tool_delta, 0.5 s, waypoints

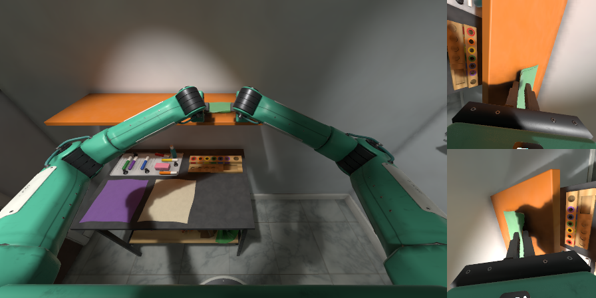R 71 328 600, 0 57 82, 0 82 -57, 8. L -99 328 601, 0 58 82, 0 -82 58, 14. Base. Head 0 43. Camera 771, 0 68 73, 100 0 0

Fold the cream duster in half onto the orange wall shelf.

R501500496500500500509 L500501498500500500502 B500501500 E501500
